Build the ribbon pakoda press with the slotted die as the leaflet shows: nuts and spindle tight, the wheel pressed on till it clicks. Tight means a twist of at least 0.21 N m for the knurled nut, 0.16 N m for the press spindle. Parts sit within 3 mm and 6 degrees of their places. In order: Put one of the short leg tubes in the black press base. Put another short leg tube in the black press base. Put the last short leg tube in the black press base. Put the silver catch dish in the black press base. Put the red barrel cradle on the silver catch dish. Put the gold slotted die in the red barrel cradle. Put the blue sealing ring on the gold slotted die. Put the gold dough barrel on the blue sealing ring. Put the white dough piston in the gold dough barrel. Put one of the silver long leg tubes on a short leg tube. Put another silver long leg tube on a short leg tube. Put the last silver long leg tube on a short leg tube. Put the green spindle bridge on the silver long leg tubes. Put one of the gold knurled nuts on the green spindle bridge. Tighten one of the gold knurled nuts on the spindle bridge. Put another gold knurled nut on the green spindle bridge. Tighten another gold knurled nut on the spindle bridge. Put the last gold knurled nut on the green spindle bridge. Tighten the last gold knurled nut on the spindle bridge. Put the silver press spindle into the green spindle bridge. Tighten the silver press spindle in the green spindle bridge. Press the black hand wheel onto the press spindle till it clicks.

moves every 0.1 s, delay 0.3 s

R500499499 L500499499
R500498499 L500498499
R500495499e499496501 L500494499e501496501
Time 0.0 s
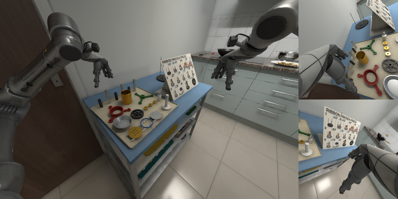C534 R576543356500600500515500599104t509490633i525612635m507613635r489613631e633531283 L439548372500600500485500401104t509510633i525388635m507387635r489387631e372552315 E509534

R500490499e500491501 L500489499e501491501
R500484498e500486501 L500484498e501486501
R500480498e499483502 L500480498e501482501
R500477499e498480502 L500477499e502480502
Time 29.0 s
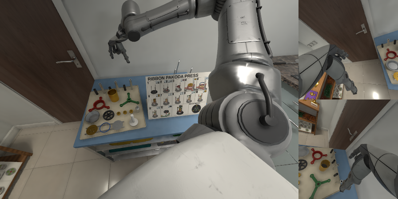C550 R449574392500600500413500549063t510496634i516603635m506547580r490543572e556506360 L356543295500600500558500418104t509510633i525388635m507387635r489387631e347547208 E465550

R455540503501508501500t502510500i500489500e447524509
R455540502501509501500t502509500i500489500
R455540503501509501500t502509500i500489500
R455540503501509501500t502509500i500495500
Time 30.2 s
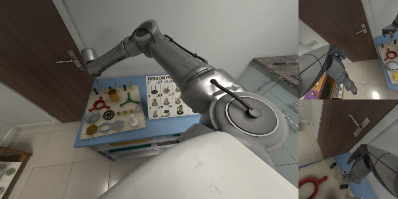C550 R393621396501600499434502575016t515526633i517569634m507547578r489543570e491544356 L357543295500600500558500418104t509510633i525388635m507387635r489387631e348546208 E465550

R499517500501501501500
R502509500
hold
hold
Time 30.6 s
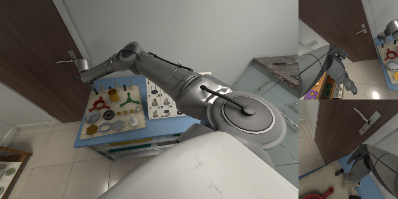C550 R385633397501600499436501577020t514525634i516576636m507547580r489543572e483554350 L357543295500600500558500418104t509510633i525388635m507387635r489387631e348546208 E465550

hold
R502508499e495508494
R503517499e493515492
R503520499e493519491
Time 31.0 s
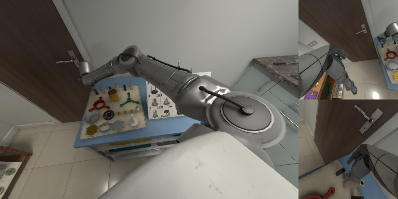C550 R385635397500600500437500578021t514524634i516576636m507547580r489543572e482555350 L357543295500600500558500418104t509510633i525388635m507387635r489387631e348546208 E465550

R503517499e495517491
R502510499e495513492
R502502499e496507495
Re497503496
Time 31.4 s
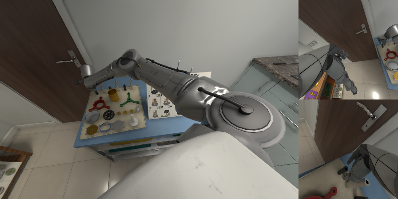C550 R385642397500600500437500577021t514524634i516576636m507547580r489543572e481561348 L357543295500600500558500418104t509510633i525388635m507387635r489387631e348546208 E465550

Rt500503500i500497500
Rt501506500i500493500
hold
Rt501505500i500493500
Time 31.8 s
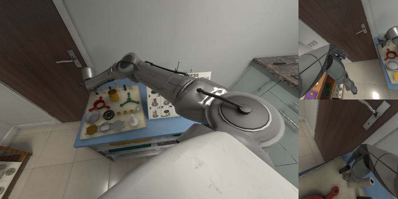C550 R385644397500600500437500577021t514524634i516576636m507547580r489543572e480561347 L357543295500600500558500418104t509510633i525388635m507387635r489387631e348546208 E465550

Rt501504500i501493500
Rt501504500i501493500
Rt501504500i501493499
Rt500501500i500496499
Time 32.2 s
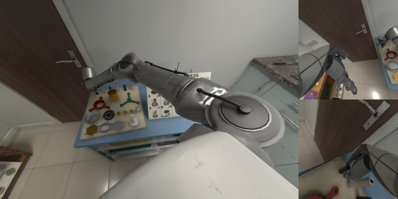C550 R385644397500600500437500577011t515531634i516568636m507547580r489543572e480561347 L357543295500600500558500418104t509510633i525388635m507387635r489387631e348546208 E465550

Rt500507498i501491497m500500499r500500498
Rt501514496i502485495m500500496r500500497
Rt502518494i503482493r500500497
Rt501517494m500500497r500500497
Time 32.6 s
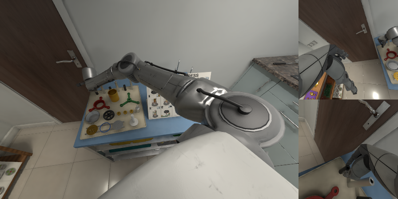C550 R385644397500600500437500577007t515532635i517564636m507547580r489543572e480561347 L357543295500600500558500418104t509510633i525388635m507387635r489387631e348546208 E465550

Rt501518494i503482493m500500497r500500497
Rt501518495m500500497r500500497
Rt501518495m500500497r500500497
Rt501518495m500500497r500501497
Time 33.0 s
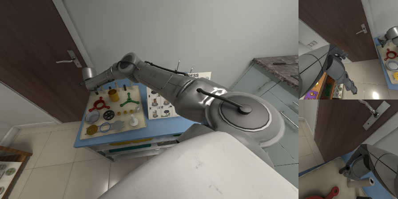C550 R385644397500600500437500577005t516533634i517563636m507547576r489543568e480561347 L357543295500600500558500418104t509510633i525388635m507387635r489387631e348546208 E465550

Rt501518494m500500497r500501497
Rt501518494m500500497r500501497
R503498498t501518494m500500497
Rt501518495m500500497r500501498
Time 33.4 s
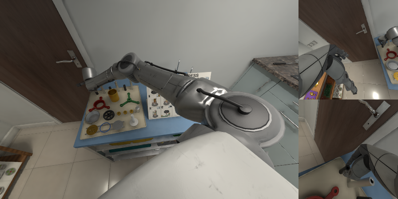C550 R385644397500600500437500577006t516533634i517563636m507548573r489544564e480561347 L357543295500600500558500418104t509510633i525388635m507387635r489387631e348546208 E465550

Rt501518494m500501497
Rt501518494r500502499
Rt501518494
R503493498t501518494
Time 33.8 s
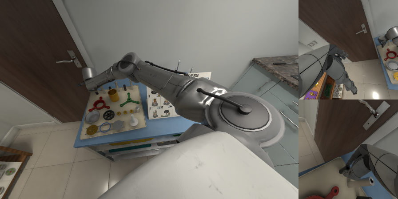C550 R385644397500600500437500578006t516534634i517563636m507548569r489545561e480561348 L357543295500600500558500418104t509510633i525388635m507387635r489387631e348546208 E465550

R503484498t501518494
R503471499t501518494
R503458499500499500500t501517495
R508449500t501517495e511463510
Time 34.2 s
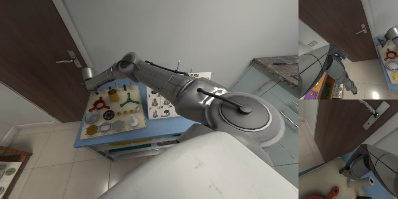C550 R385642397500600500437500578006t516534634i517563636m507549568r489547560e482559349 L357543295500600500558500418104t509510633i525388635m507387635r489387631e348546208 E465550

R517443501500500500500t501517495
R532446502t501518495
R548457504t501518494
R559470506t501518494e554469521
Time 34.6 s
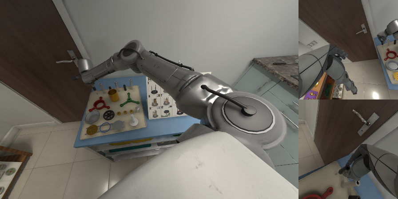C550 R387625397500600501436499577006t516533634i517563636m507549568r489547560e488544355 L357543295500600500558500418104t509510633i525388635m507387635r489387631e348547208 E465550

R564480507t501518494e557474517
R567486507t501517495e559481514
R567488507t501517495e560485510
R567490506t501517495e560486505
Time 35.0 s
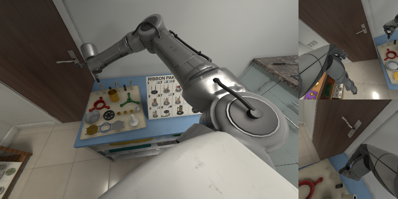C550 R406608399499600501437498577006t516534634i517563636m507549568r489547560e512529364 L357543295500600500558500418104t509510633i525388635m507387635r489387631e348546208 E465550

R568490506t501518494e559488501
R568490507t501518494i503483494e558489497
R568490507t501518495e557489493
R567489507t501518495e556490489
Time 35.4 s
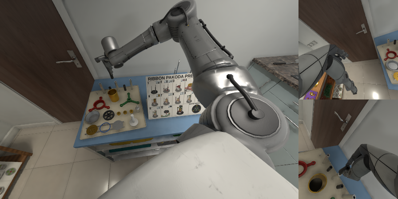C550 R434603402499600501437498577006t516533634i517563636m507549568r489547560e539522367 L357543295500600500558500418104t509510633i525388635m507387635r489387631e348546208 E465550

R567490507t501517494i503482493e555490485
R567490506t501517494
R567489506t501517494
R567490506t501518494
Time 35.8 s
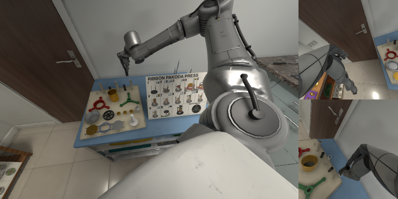C550 R462598405499600501436498577006t516534634i517563636m507549568r489547560e565518362 L356543295500600500558500418104t509510633i525388635m507387635r489387631e347546208 E465550

R567490507t501518495
R566489507t501518495
R566489506t501517495
R566489506t501518494
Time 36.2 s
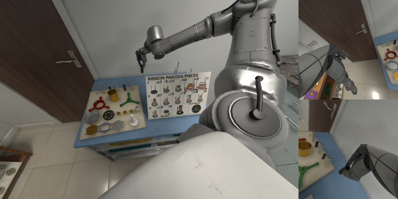C550 R490594408499600501436499577006t516534634i517563636m507549568r489547560e587516351 L356543295500600500558500418104t509510633i525388635m507387635r489387631e347546208 E465550

R567489507t501518494
R566488506t501518494
R566489506t501517495
R566489506t501517495
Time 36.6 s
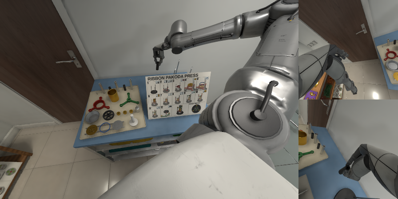C550 R518589411499600501436499577006t516534634i517563636m507549568r489547560e605517337 L356543296500600500558500418104t509510633i525388635m507387635r489387631e347547208 E465550

R565488506t501518495
R564489506t501518494
R563491506t501518494e513507482
R557494505t501518494e510509487
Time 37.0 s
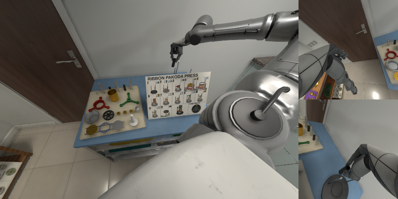C550 R546585415499600501436499577006t516534634i517563636m507549568r489547560e616518324 L356543296500600500558500418104t509510633i525388635m507387635r489387631e347547208 E465550

R547498504t501518495
R533505502t501518495
R515511500t501518495
R504511499t501518494
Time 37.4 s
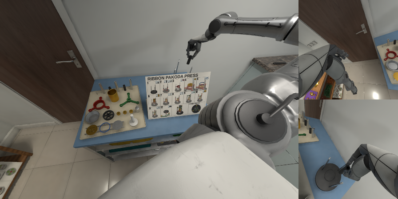C550 R571582417499600500436499577006t516534634i517563636m507549568r489547560e621521317 L356543296500600500558500418104t509510633i525388635m507387635r489387631e347547208 E465550

Rt501518494
R499500498t501518494
Rt501518494
Rt501518494
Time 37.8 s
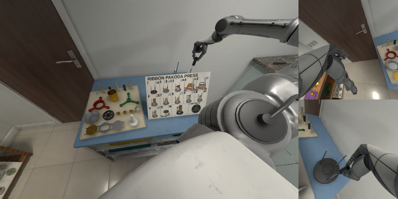C550 R578587418499600500436500577006t516534634i517563636m507549568r489547560e621521317 L356543296500600500558500418104t509510633i525388635m507387635r489387631e347547208 E465550

Rt501518494
Rt501518494
R498498499t501518495
R497498499t501518495
Rt501518494
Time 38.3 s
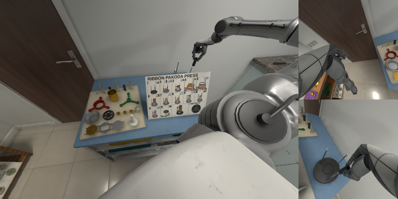C550 R577587418500600500436500577006t516534634i517563636m507549568r489547560e621521317 L356543296500600500558500418104t509510633i525388635m507387635r489387631e347547208 E465550

R499499498t501518494i503483494
Rt501518494
Rt501518494
R500499499499500500500t501517494i503482493
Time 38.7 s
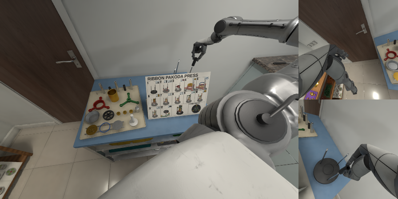C550 R577587418500600500436500577006t516534634i517563636m507549568r489547560e621521317 L356543296500600500558500418104t509510633i525388635m507387635r489387631e347547208 E465550

R499501500498500499500t501517494
R498503500498500499500t501517494
R498504500498500499500t501517494
R499503499t501518495
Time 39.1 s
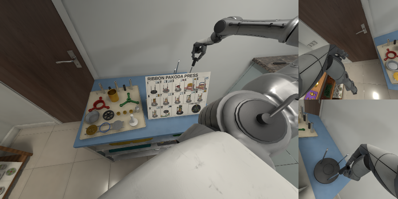C550 R577587418500600499436501577006t516534634i517563636m507549568r489547560e620521318 L356543296500600500558500418104t509510633i525388635m507387635r489387631e347547208 E465550

R500503498t501518495
R500503498t501518495
R500503498t501518494
R500503498t501518494
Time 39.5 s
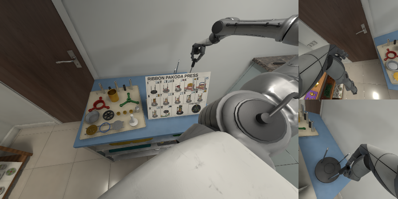C550 R576590418501600497436503577006t516534634i517563636m507549568r489547560e619521320 L356543296500600500558500418104t509510633i525388635m507387635r489387631e347547208 E465550

R499503498t501518494
R499502499t501517494
R500502499t501517494
Rt501517494
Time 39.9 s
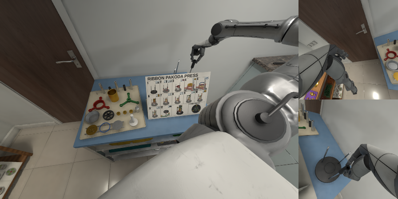C550 R576592418501600497436503577006t516534634i517563636m507549568r489547560e619521320 L356543296500600500558500418104t509510633i525388635m507387635r489387631e347547208 E465550

Rt501518495
Rt501518495
Rt501518495
R500502498t501516495i503484494
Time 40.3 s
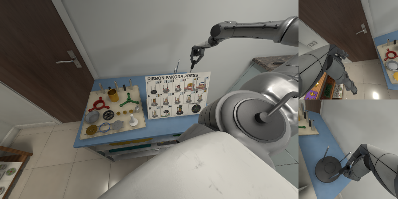C550 R576593419501600497436503577006t516534634i517563636m507549568r489547560e619520320 L356543296500600500558500418104t509510633i525388635m507387635r489387631e347547208 E465550

R500510498499500501500t500515496i502485495
R500517499497500503500t501514496i502486495
R501519499495500505500t500514496
R502518500494500507500t501513496i502487495
R502515500494501508500t500513496
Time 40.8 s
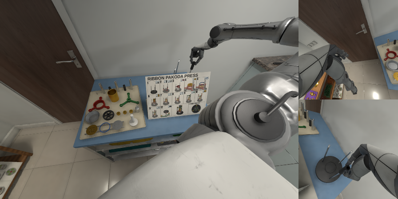C550 R576597419499600495436503577006t516534634i517563636m507549568r489547560e617520322 L356543296500600500558500418104t509510633i525388635m507387635r489387631e347547208 E465550

R502513499494501508500t500513496i501487496
R502512499493500508500t500512496
R501513500493500508500t501512496
R501514500493500508500t500511497e483506522
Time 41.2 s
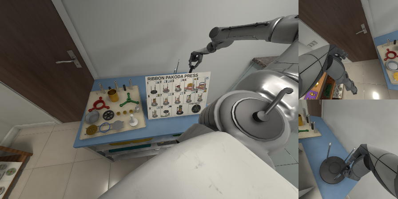C550 R577604418488598486437503577006t516534634i517563636m507549568r489547560e613519329 L356543296500600500558500418104t509510633i525388635m507387635r489387631e347547208 E465550

R501513500494501508500t500512497e487511519
R501512499495501507500t500512497i502487496e492515515
R500511499496500506500t500512497e496519512
R501516499496500505500t500513497e499525509
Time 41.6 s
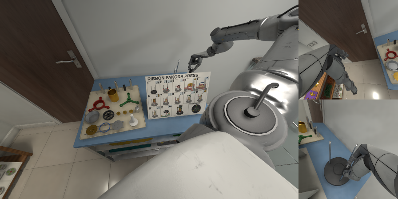C550 R577611419476594476436503577006t516533634i517563636m507549567r489547560e607521337 L356543296500600500558500418104t509510633i525388635m507387635r489387631e347547208 E465550

R501524499496500504500t500512497e500531508
R501532498497501503500t500513497i502488496e499532509
R501536498t500512497e497530510
R500537498t500513496e496528508
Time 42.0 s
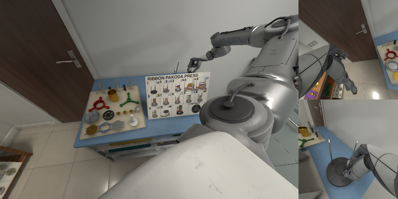C550 R577618419469590470436503577006t516533634i517563636m507549567r489547560e606531341 L356543296500600500558500418104t509510633i525388635m507387635r489387631e347547208 E465550

R500536498t500512496e496529507
R499531498500500500500t500512496e496528505
R499523498t500512497e497522505
R500514498t500512497e499515501
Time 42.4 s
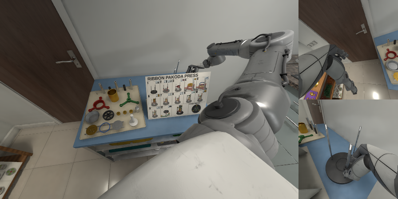C550 R577634419468590469436503577006t516534634i517563636m507549567r489547560e605543344 L356543296500600500558500418104t509510633i525388635m507387635r489387631e347547208 E465550

R500505498t500512497
Rt500512497
Rt500512497
Rt500512497
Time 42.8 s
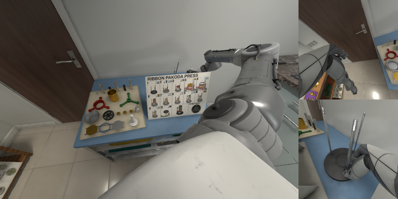C550 R577642419467589469436503577006t516534634i517563636m507549567r489547560e605550344 L356543295500600500558500418104t509510633i525388635m507387635r489387631e347547208 E465550

Rt500507498i501493498
Rt500501500i500499500
Rt500499500i500501500
hold
Rt500499500i500500499
Rt500499500i500501500
Rt499495500i499504500
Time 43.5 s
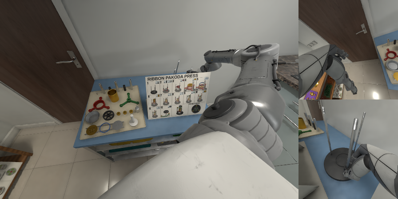C550 R577642419468589469436503577008t516533634i517565637m507549568r489547560e605550344 L356543296500600500558500418104t509510633i525388635m507387635r489387631e347547208 E465550

Rt499492499i499511499m500498504r500498505
Rt499492500m500499504
Rt499496500i500507499m500499508r500499506
Rt500499500i500502500r500499506
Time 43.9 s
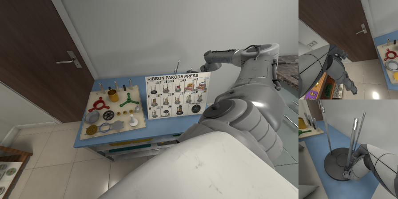C550 R577642419468589469436504577015t515528634i516569636m507548568r489546561e605550344 L356543296500600500558500418104t509510633i525388635m507387635r489387631e347547208 E465550

Rt500502500r500499505
R500494499m500500502r500499504
R500484499i500499500m500500502
R500472498m500500502e509488491
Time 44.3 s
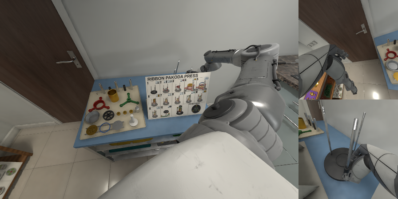C550 R577642419468589469436504577021t514524634i516577635m507547576r489544569e605550344 L356543296500600500558500418104t509510633i525388635m507387635r489387631e347547208 E465550

R499460498m500500502e512484488
R500449498m500500502e511477487
R500439499m500500502e507470490
R500434499
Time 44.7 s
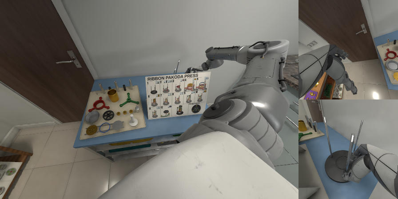C550 R577631419468590469436504577020t514526634i516576635m507547578r489544571e608544340 L356543295500600500558500418104t509510633i525388635m507387635r489387631e347546208 E465550

R499432499
R493434498500501500500t500499500i500501500
R481440496501503499500
R465455495502504499500
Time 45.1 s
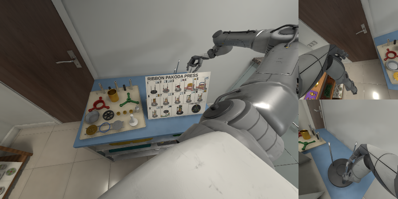C550 R577604419468590470437503577019t514526634i516576635m507547580r489544571e611529335 L356543296500600500558500418104t509510633i525388635m507387635r489387631e347547208 E465550

R448477493502505498500
R437497493502507497500
R434509493503508497500
R435515492504509497500
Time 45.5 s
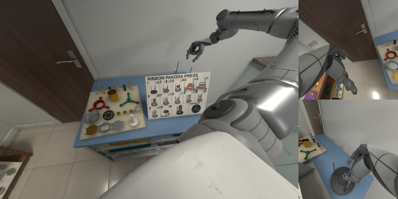C550 R563586418469591473441504581021t514525634i516577635m507547580r489544571e612519329 L356543296500600500558500418104t509510633i525388635m507387635r489387631e347547209 E465550

R435517491504509497500
R434517490504510496500
R433517491504510496500
R433517492504511496500
